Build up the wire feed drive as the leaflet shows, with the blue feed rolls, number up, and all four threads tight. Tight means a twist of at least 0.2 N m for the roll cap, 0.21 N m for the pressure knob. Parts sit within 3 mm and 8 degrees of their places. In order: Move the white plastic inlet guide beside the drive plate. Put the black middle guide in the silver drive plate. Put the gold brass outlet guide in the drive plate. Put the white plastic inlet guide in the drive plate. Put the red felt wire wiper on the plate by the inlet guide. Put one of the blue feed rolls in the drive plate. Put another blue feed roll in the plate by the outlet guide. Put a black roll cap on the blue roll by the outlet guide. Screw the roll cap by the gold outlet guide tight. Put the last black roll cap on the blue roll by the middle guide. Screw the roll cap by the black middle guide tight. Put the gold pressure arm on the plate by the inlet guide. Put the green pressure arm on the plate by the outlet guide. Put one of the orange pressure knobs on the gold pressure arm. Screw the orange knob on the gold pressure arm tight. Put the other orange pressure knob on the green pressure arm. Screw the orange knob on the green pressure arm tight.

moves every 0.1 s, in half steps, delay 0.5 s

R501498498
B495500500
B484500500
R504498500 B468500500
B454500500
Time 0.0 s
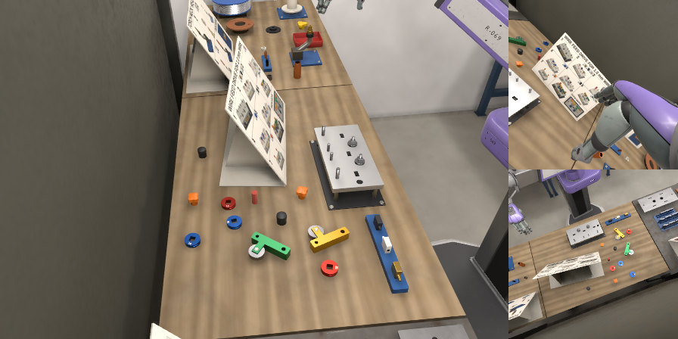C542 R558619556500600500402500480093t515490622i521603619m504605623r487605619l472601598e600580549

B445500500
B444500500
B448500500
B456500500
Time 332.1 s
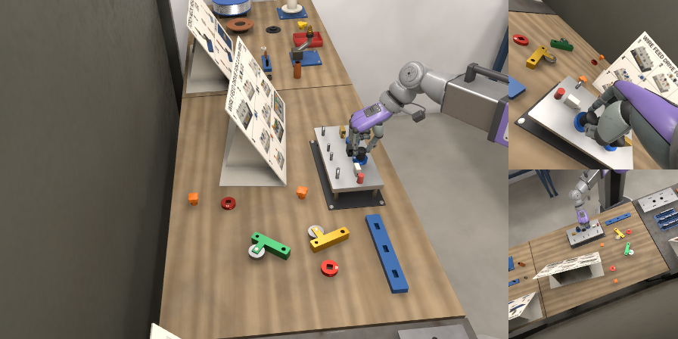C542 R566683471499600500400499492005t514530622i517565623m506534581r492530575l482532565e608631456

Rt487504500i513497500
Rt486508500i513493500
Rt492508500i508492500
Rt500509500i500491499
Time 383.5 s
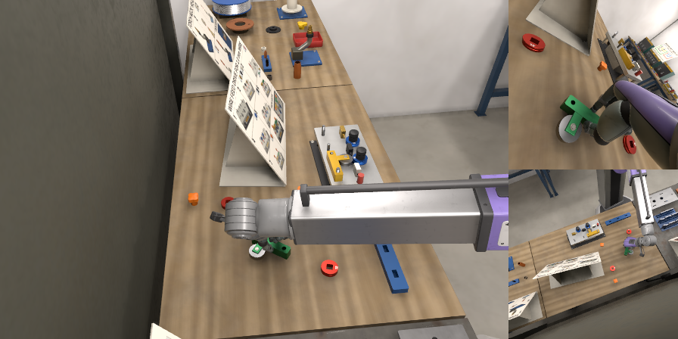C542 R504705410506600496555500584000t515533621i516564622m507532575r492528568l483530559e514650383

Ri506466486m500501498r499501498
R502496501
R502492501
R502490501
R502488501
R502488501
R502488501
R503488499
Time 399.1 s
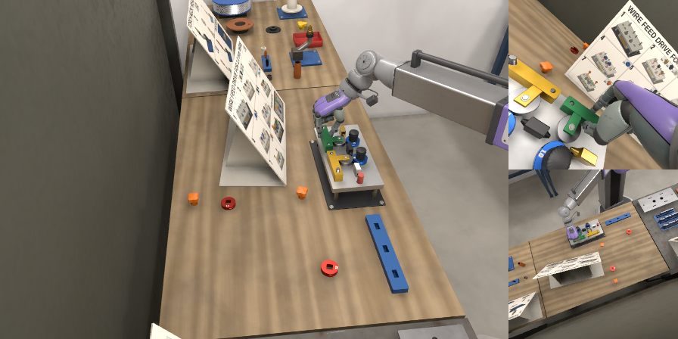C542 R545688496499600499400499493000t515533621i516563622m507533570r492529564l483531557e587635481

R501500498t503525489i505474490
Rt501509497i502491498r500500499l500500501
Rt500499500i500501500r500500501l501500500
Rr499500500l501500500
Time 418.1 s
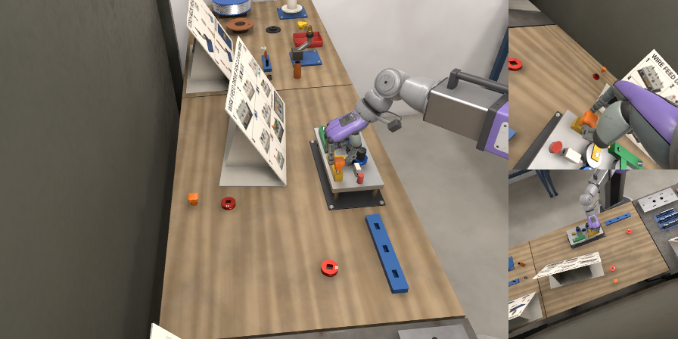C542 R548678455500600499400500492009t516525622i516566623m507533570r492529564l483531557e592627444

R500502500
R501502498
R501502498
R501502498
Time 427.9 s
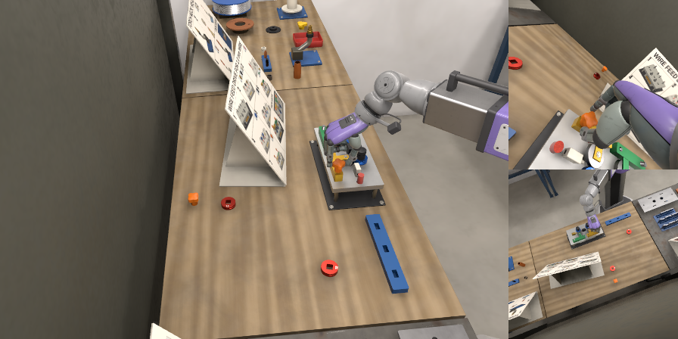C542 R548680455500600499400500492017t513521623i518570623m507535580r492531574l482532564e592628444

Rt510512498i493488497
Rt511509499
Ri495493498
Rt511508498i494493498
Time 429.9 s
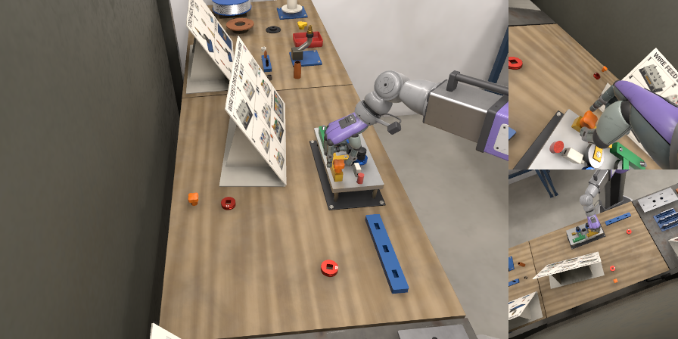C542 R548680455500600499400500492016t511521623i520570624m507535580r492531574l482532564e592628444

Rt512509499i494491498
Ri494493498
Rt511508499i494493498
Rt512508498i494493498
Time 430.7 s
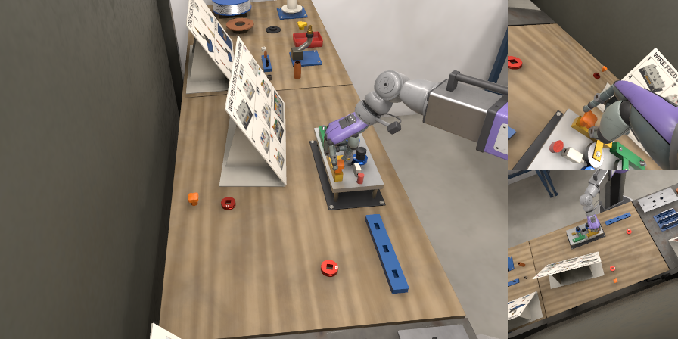C542 R548680455500600499400500492003t501529623i529559622m507535580r492531574l482532564e592628444

Rt511513496i496489497
Rt505500500i496501500
R501500498t503498499i498503500
Rt502496499i499505500
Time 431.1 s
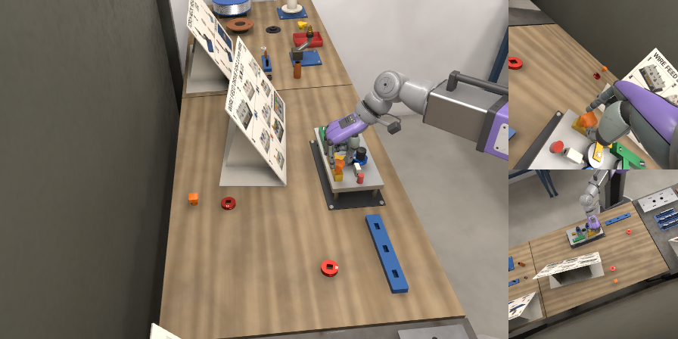C542 R548680455500600499400500491009t508526623i521564623m507535580r492531574l482532564e592628444

Rt499497499i502503500
Rt492499500i508501501
Rt486504500i514496500
Rt484508500i515493499
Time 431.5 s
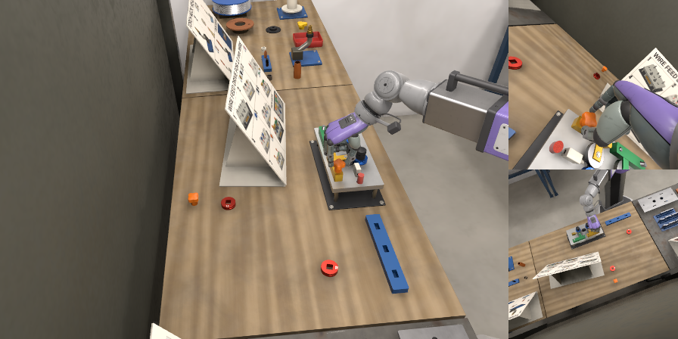C542 R548680455500600499400500491013t515523623i515567623m507535580r492531574l482532564e592628444

Rt490509500i509492499
Rt499510500i501491499
Rt507511499i495489498
Rt510513498i493488497
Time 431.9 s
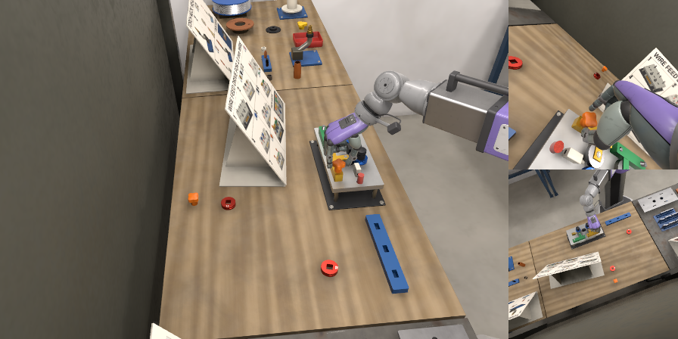C542 R548680455500600499400500492015t507522622i524569624m507535580r492531574l482532564e592628444

Rt511509499i495492498
Ri495493498
Rt512508498i494493498
Rt512508498i492493498
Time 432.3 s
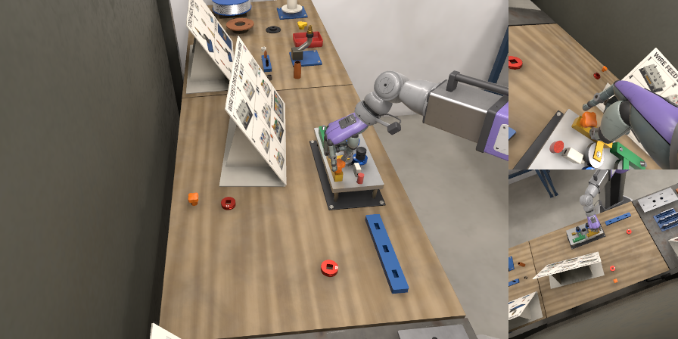C542 R548680455500600499400500492001t499530623i531558622m507535580r492531574l482532564e592628444

Rt513509497i492493497
Rt513510497i492492497
Rt513512496i494491497
Rt511513497i495490498
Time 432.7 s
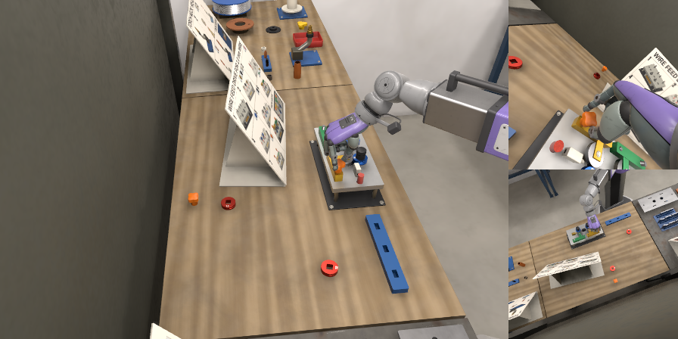C542 R548680455500600499400500492003t501529623i529559622m507535580r492531574l482532564e592628444

Rt509513497
Rt504499500i498502500
Rt502496499i499505500
hold
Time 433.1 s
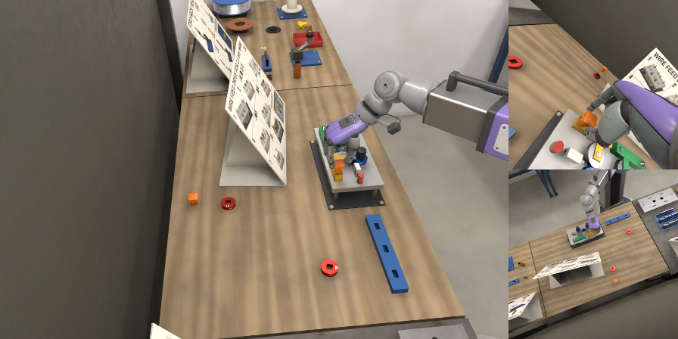C542 R548680455500600499400500491010t510525623i520565623m507535580r492531574l482532564e592628444

Rt495498500i505503501
Rt488502500i512498500
Rt484506500i516494499
Rt486508500i512493499
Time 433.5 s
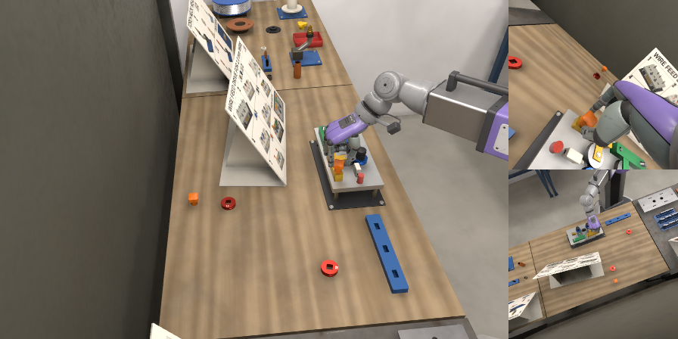C542 R548680455500600499400500491014t515523623i516568623m507535580r492531574l482532564e592628444

Rt495509500i504492499
Rt504511499i497490498
Rt510513498i493488497
Rt511509500
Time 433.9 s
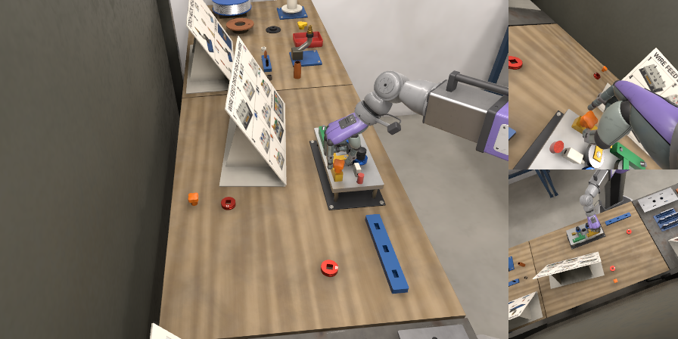C542 R548680455500600499400500492013t504523623i528567623m507535580r492531574l482532564e592628444

Rt511508499
Rt511508499i494493498
Rt512508498i493493498
Rt513509498i492493498
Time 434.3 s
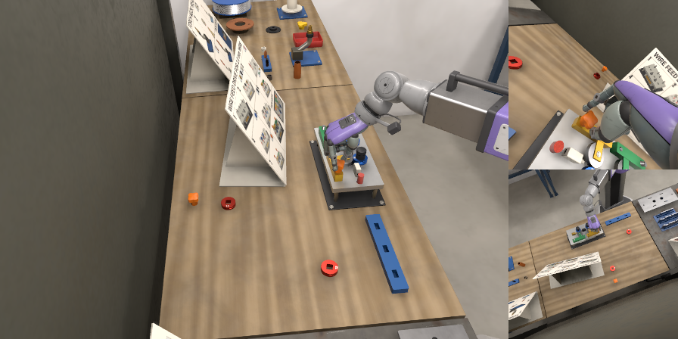C542 R548680455500600499400500492001t499531622i531558622m507535580r492531574l482532564e592628444

Rt513510497i492492498
Rt513511496i493491497
Rt512512496i494490497
Rt511513496i496489497
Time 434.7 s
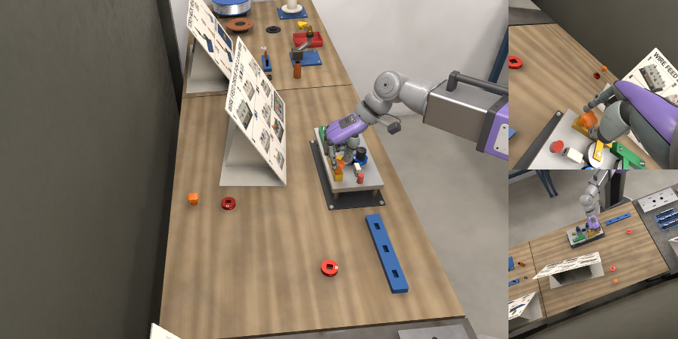C542 R548680455500600499400500491004t502529623i528560622m507535580r492531574l482532564e592628444

Rt505501500i497501500
Rt503498499i499504500
Rt502496499i500505500
Rt498497500i503503501
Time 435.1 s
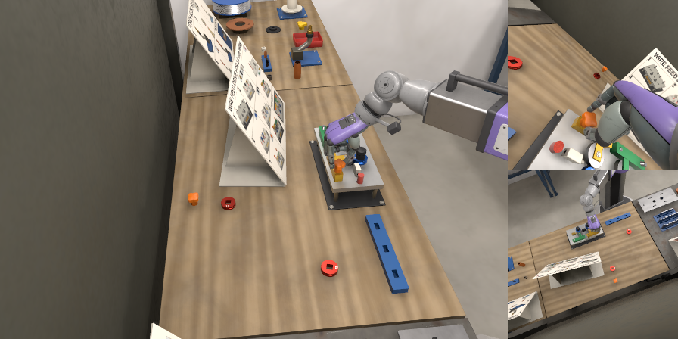C542 R548680455500600499400500491010t511524623i519565623m507535580r492531574l482532564e592628444

Rt490500500i509500501
Rt484505500i514495500
Rt485508500i514493499
Rt492509500i508492499
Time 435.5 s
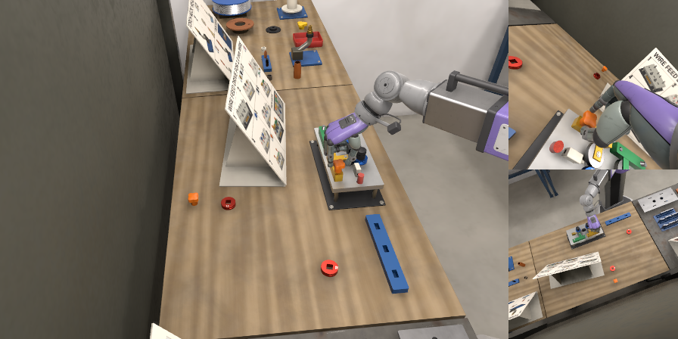C542 R548680455500600499400500492015t516522622i516569623m507535580r492531574l482532564e592628444

Rt501510499i500491498
Rt508512499i494488498
Rt510512498i493488497
Rt510508499i494492498
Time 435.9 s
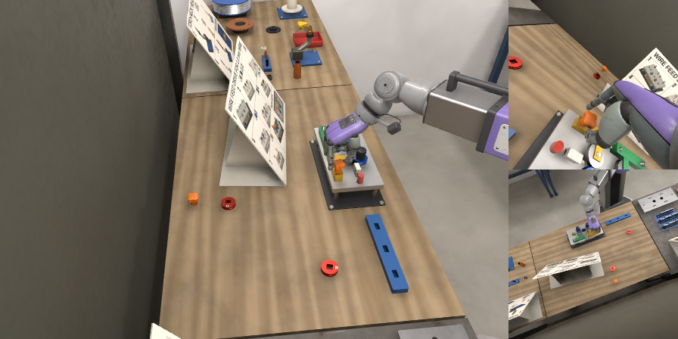C542 R548680455500600499400500492010t501525623i530566623m507535580r492531574l482532564e592628444

Rt511508499
Rt512508499i494493498
Rt513508498i493493498
Rt513509497i492493497
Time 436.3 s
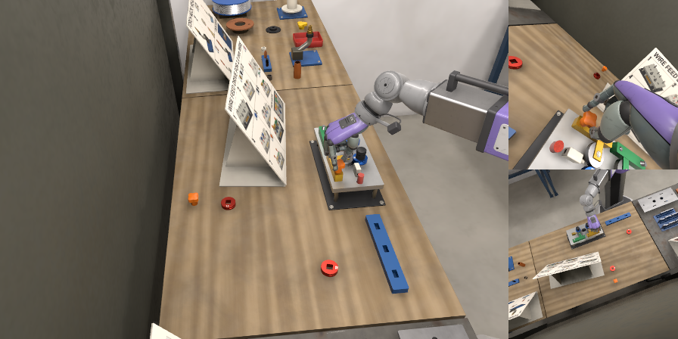C542 R548680455500600499400500492001t500531623i531558622m507535580r492531574l482532564e592628444

Rt513510497i492492497
Rt513512496i494490497
Rt511513496i495489497
Rt509514496
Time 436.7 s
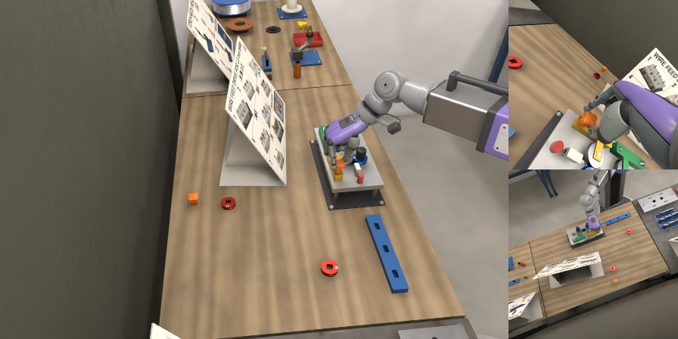C542 R548680455500600499400500492005t503528623i527561623m507535580r492531574l482532564e592628444

Rt503499499i497502500
Rt502496500i499505501
Rt499497500i501504501
Rt494499500i507502501
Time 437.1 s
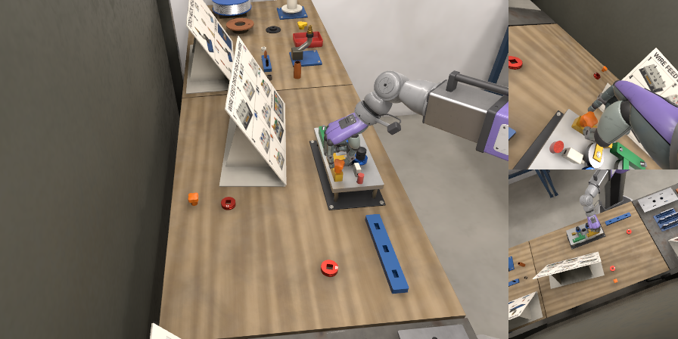C542 R548680455500600499400500491011t513524623i518566623m507535580r492531574l482532564e592628444

Rt486503499i513497500
Rt484507500i515493499
Rt488508500i510492499
Rt497509500i503492499
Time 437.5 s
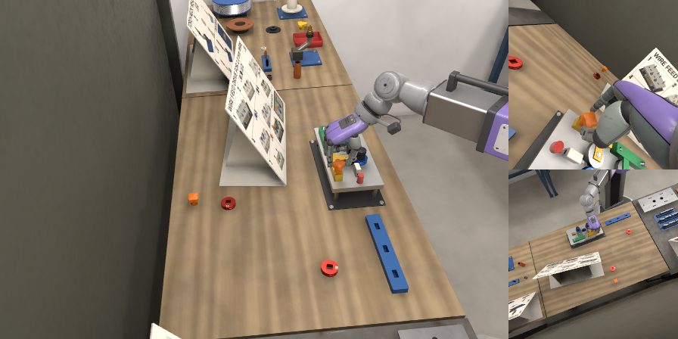C542 R548680455500600499400500492016t516521623i516570623m507535580r492531574l482532564e592628444

Rt505511499i496490498
Rt509512498i493488497
Rt511509499i494492498
Rt511508499
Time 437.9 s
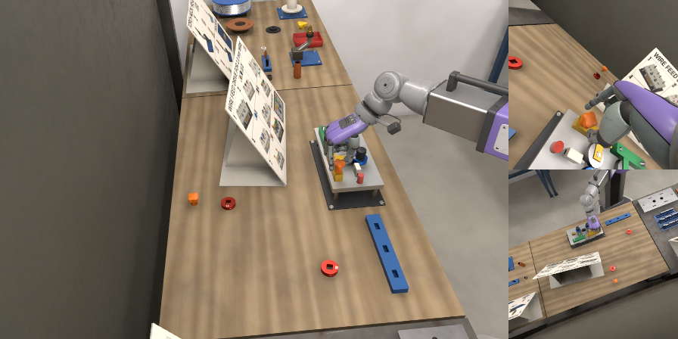C542 R548680455500600499400500492008t499527623i532564623m507535580r492531574l482532564e592628444

Rt511508499i494493498
Rt512508498i493492498
Rt513509497i493492497
Rt514510497i493492497
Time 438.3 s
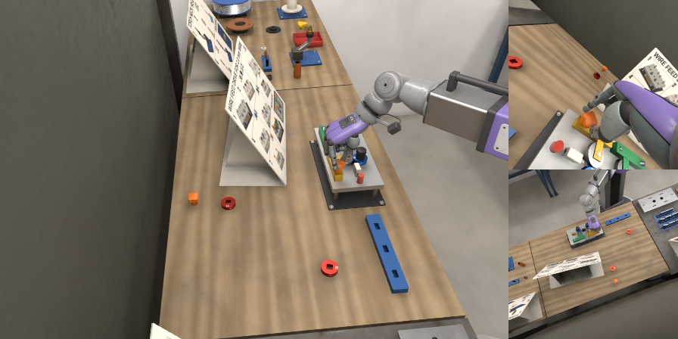C542 R548680455500600499400500492001t500531622i530559622m507535580r492531574l482532564e592628444

Rt514511497i494491497
Ri494490497
Rt510513496
Rt505500499i497501500
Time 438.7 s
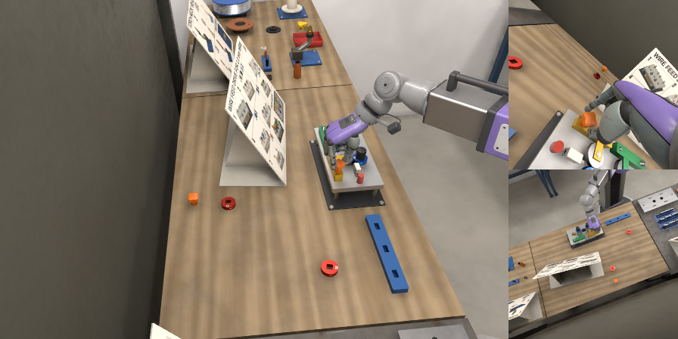C542 R548680455500600499400500491006t504527623i525562623m507535580r492531574l482532564e592628444

Rt503497499i499504500
Rt502496500i500504501
R501500498t496498500i504503501
Rt489501500i511499501
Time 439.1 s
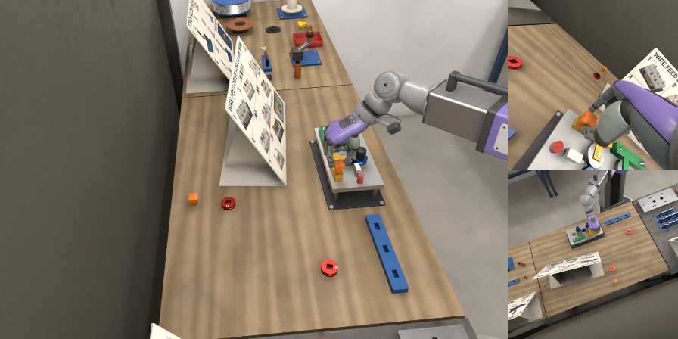C542 R548680455500600499400500491011t513525623i516566623m507535580r492531574l482532564e592628444

Rt484506500i515495500
Rt486508500i513492499
Rt494509500i506492499
Rt503510499i499490498
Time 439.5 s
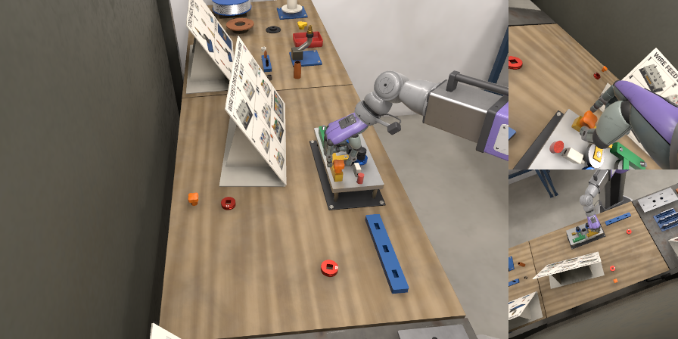C542 R548680455500600499400500492016t515521623i516570623m507535580r492531574l482532564e592628444

Rt508512498i493488497
Rt511509499
hold
Rt511508499i495493498
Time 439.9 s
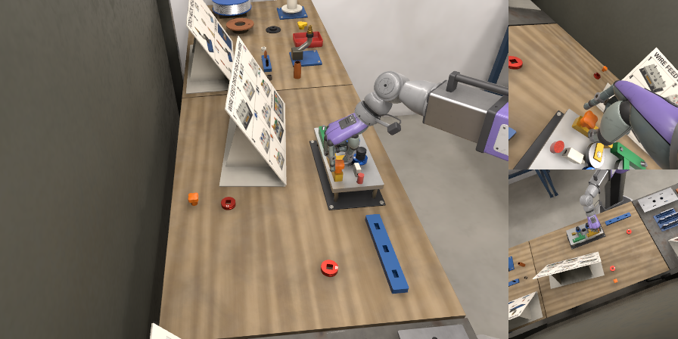C542 R548680455500600499400500492005t498528623i533563623m507535580r492531574l482532564e592628444

Rt512509498i494493498
Rt513509498i493493498
Rt513510497i492493498
Rt513511497i492492498
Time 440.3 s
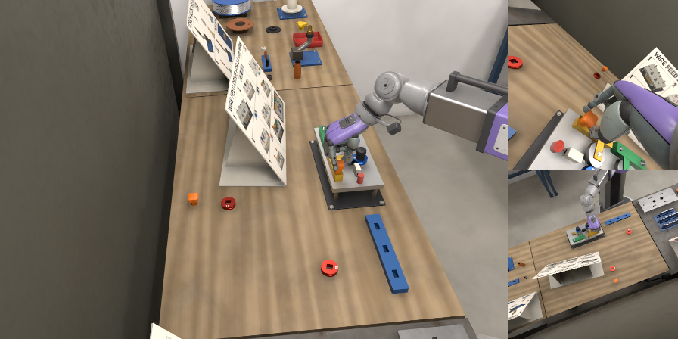C542 R548680455500600499400500492002t500530623i530559622m507535580r492531574l482532564e592628444

Rt513512496
Rt511513496i496489497
Rt505500499i496501500
Rt503498499i497503500
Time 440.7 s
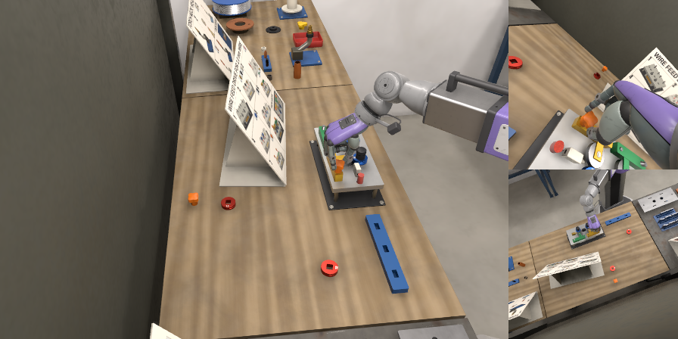C542 R548680455500600499400500491007t506526623i524563623m507535580r492531574l482532564e592628444

Rt502496499i499505500
Rt499497500i502504501
Rt492499500i509501501
Rt485504500i514496500
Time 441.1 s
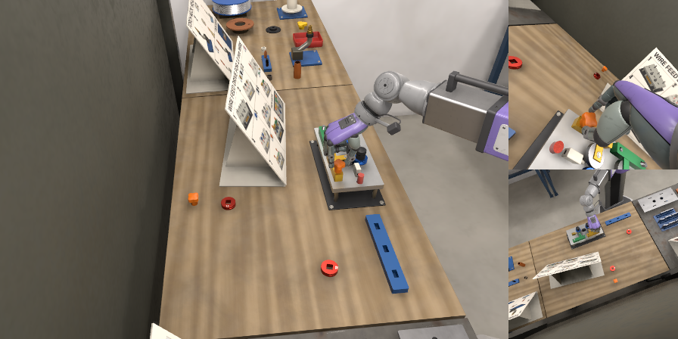C542 R547680455500600499400500491011t514524623i516566623m507535580r492531574l482532564e592628444

Rt484508500i515493499
Rt490509500i509492499
Rt499510500i501491499
Rt507512499i495489498
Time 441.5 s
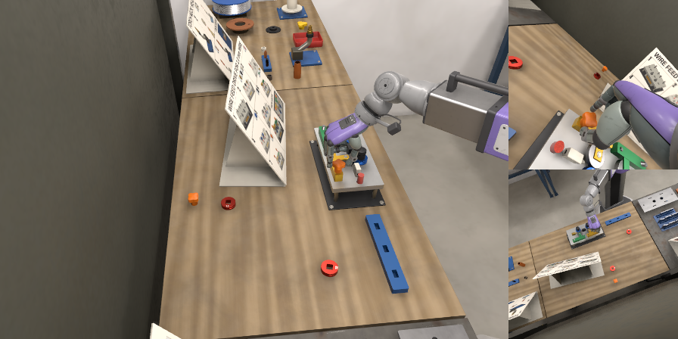C542 R548680455500600499400500492017t513521622i519570624m507535580r492531574l482532564e592628444

Rt510513498i493488497
Rt511509499i495492498
Rt511508499i494493498
Rt511508498i493493498
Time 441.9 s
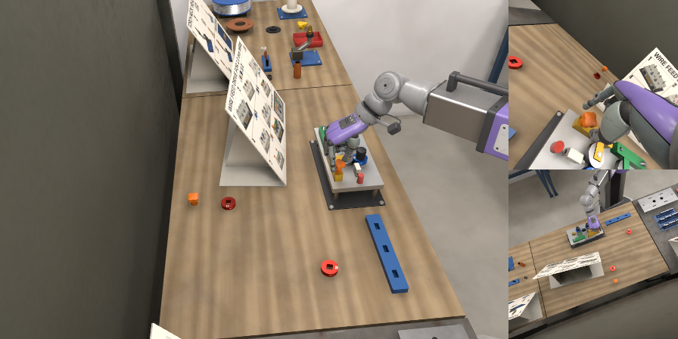C542 R548680455500600499400500492003t498529623i533561622m507535580r492531574l482532564e592628444

Rt512509498i493493498
Rt513510497i493493497
Rt514511497i493492497
Rt513512496i493491497
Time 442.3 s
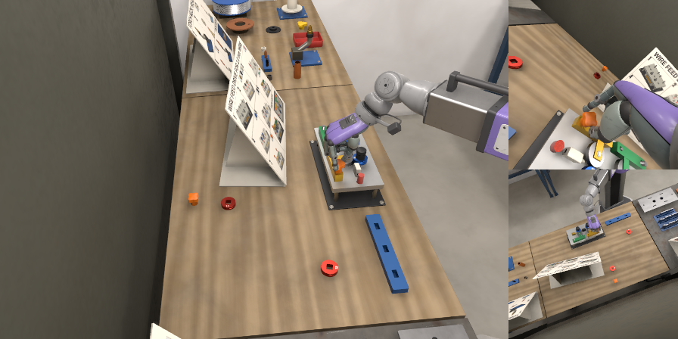C542 R548680455500600499400500492002t501530623i530558622m507535580r492531574l482532564e592628444

Rt512513496
Ri497489498
Rt504499499i498502500
Rt502496499i498505500
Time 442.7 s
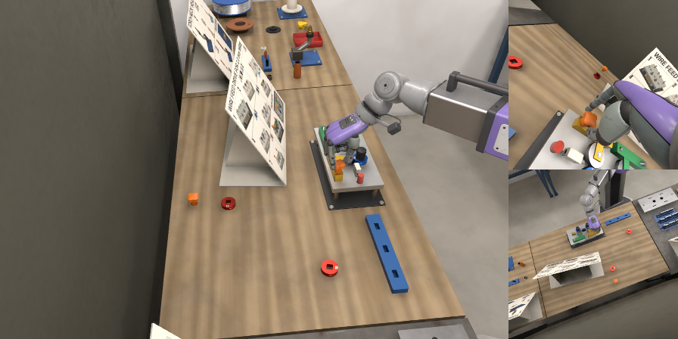C542 R548680455500600499400500491008t507526623i523564623m507535580r492531574l482532564e592628444

Rt501496500i500505501
Rt495498500i505502501
Rt488502500i512498500
Rt484507500i516494499
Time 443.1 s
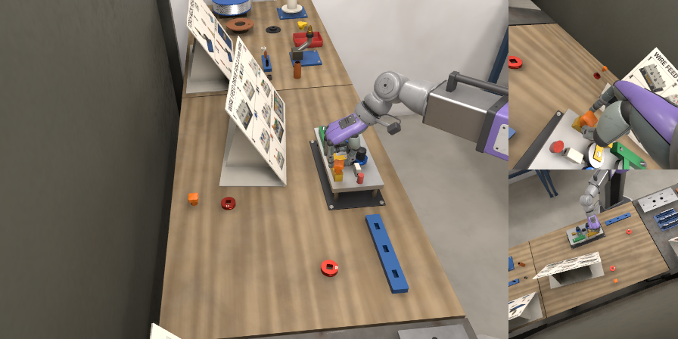C542 R548680455500600499400500491011t515524623i516566623m507535580r492531574l482532564e592628444

Rt486508500i512493499
Rt495509500i504492499
Rt504511499i497490498
Rt509512499i493488497
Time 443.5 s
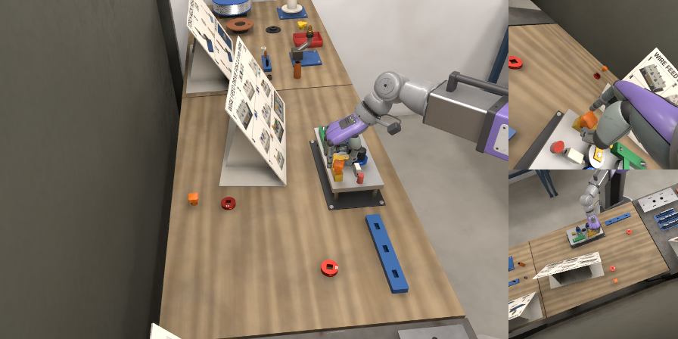C542 R548680455500600499400500492016t510521622i522569624m507535580r492531574l482532564e592628444

Rt511509500
Rt511508499i495493498
Rt511508498i494493498
Rt512508498i493493498
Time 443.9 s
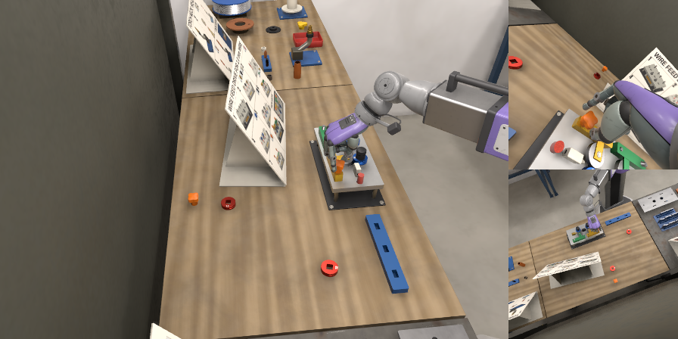C542 R548680455500600499400500492002t498530623i531559622m507535580r492531574l482532564e592628444

Rt513509498i493493498
Rt514510497i493492497
Rt513511496i493491497
Rt512512496i494490497
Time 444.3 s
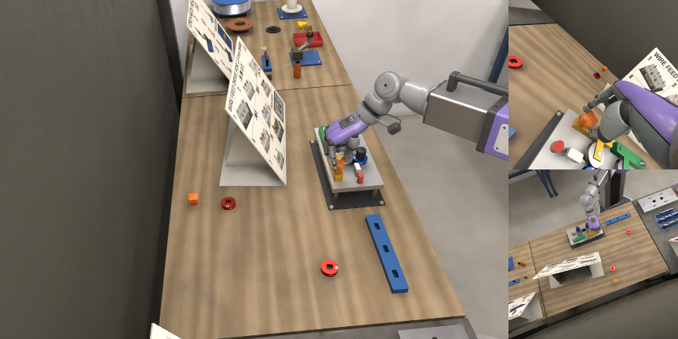C542 R548680455500600499400500492003t501529623i529559622m507535580r492531574l482532564e592628444

Rt510513496i495489497
Rt505501500i497501500
Rt503498500i499504501
Rt502496500i500505501
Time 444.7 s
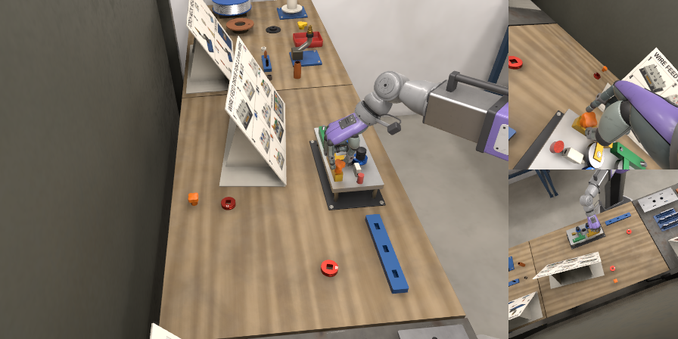C542 R548680455500600499400500491009t509525623i521564623m507535580r492531574l482532564e592628444

Rt498497500i503503501
R500500500t490500500i509500501
Rt485505500i515495500
Rt484508499i514492499
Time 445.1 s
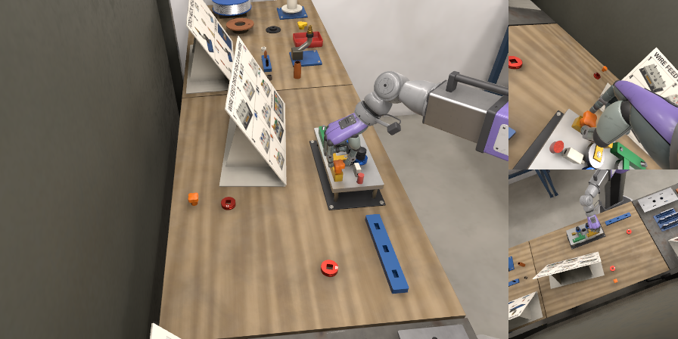C542 R548680455500600499400500491013t515523623i516568623m507535580r492531574l482532564e592628444

Rt491509499i507492498
Rt501510499i500491498
Rt508512499i494489498
Rt510512499i493489498
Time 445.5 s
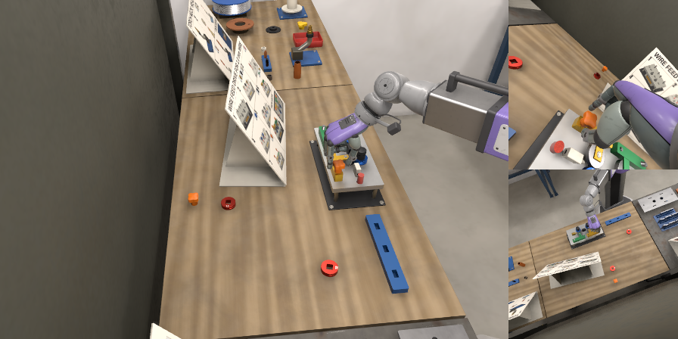C542 R548680455500600499400500492015t506522623i525569624m507535580r492531574l482532564e592628444

Rt511508500i494492498
Rt511508499
Rt512508498i494493498
Rt513508498i493493498
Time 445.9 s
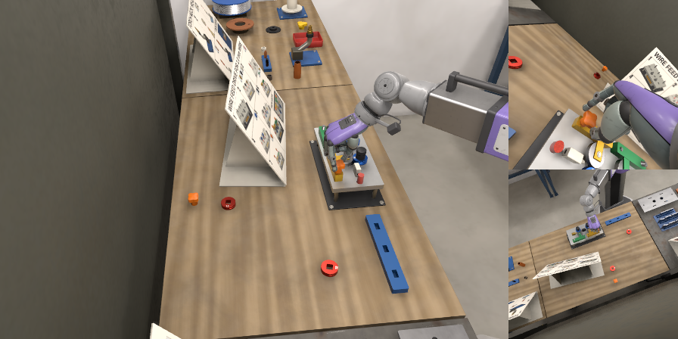C542 R548680455500600499400500492001t499531622i531559622m507535580r492531574l482532564e592628444

Rt514509497i492493497
Rt515510497i493492497
Rt514512496i494490497
Ri495489497
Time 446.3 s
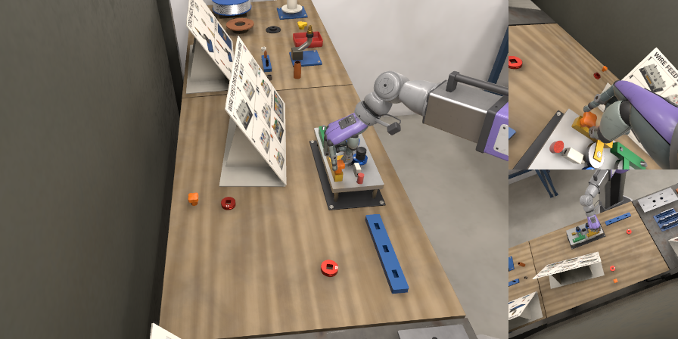C542 R548680455500600499400500492003t501529623i528559622m507535580r492531574l482532564e592628444

Rt509514496
Rt504499499i498502500
Rt502496500i500505501
Rt499497500i501504501
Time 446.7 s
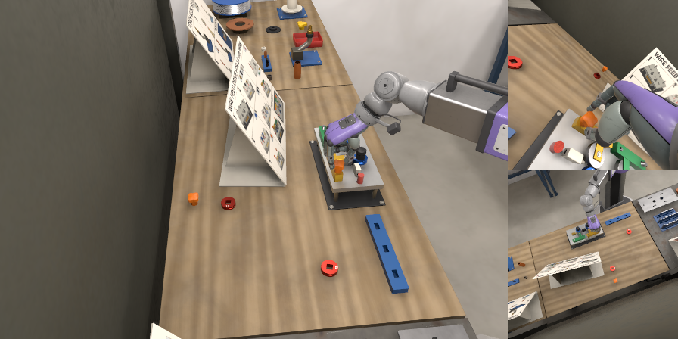C542 R548680455500600499400500491010t510525623i520565623m507535580r492531574l482532564e592628444

Rt493499500i506502501
Rt487503500i513497500
Rt484507500i515493499
Rt489508500i511492499
